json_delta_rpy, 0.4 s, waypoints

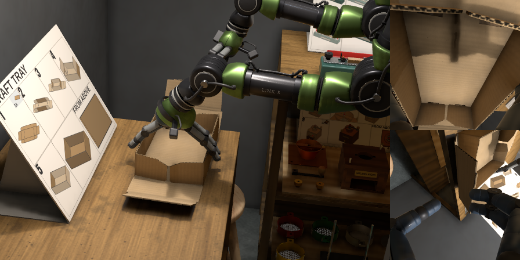R 489 -165 924, 40 61 -68, 6 73 69, 39, tips 0 -29 130, 12 28 130, -12 27 131. L 541 122 855, 0 -14 -99, 100 -2 0, 126, tips 0 101 128, 12 -100 130, -12 -97 132. Camera 404 1418 1642, 6 -87 -48, -99 -10 6

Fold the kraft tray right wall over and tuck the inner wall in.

{"right": {"position": {"x": 4.3, "y": 15.1, "z": -34.4}, "rotation": {"roll": -0.4, "pitch": -0.2, "yaw": 0.0}, "grip": 0.23, "thumb": {"thumb_x": 0.0, "thumb_y": 5.2, "thumb_z": -1.0}, "index": {"index_x": 0.0, "index_y": -3.9, "index_z": 0.0}, "middle": {"middle_x": 0.0, "middle_y": -3.9, "middle_z": 0.0}}, "left": {"position": {"x": -1.1, "y": -0.2, "z": -5.8}, "rotation": {"roll": 0.1, "pitch": 0.3, "yaw": 0.1}, "thumb": {"thumb_x": 0.0, "thumb_y": -0.8, "thumb_z": 0.8}, "index": {"index_x": 0.0, "index_y": -0.4, "index_z": -0.6}, "middle": {"middle_x": 0.0, "middle_y": 4.9, "middle_z": 4.1}}}
